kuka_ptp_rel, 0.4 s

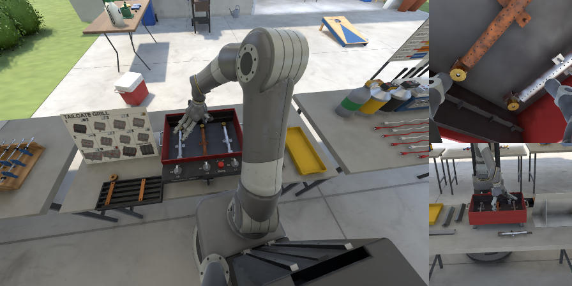R joints 15 24 24 109 -13 53 -129, 577 102 143, 4 18 -98, -53 84 13, 129, tips 0 -79 176, 30 120 161, 0 73 179, -30 124 157. Torso joints 655. Base. Head -15 55. Camera 10 138 774, 55 -15 -82, -26 -97 0

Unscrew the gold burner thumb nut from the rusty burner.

PTP_REL {A1 1.06, A2 -3.10, A3 -1.46, A4 5.31, A5 5.71, A6 -11.48, A7 8.85}
GRIP(101.7)
SET_thumb({thumb_x 0.0, thumb_y 7.3, thumb_z 0.5})
SET_middle({middle_x 0.0, middle_y -13.9, middle_z 0.2})
